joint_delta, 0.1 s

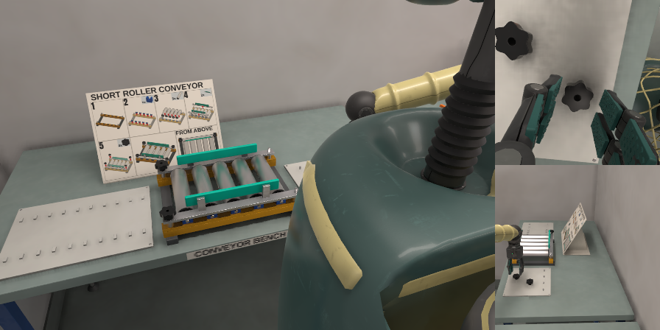R joints 120 61 50 134 -88 -71 -10, 526 -253 56, 0 0 -100, -98 20 0, 48. Torso joints 602. Base. Camera -157 282 659, 79 -24 -56, -31 -95 -2

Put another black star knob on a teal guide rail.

R490498491500485511505500 B500500500
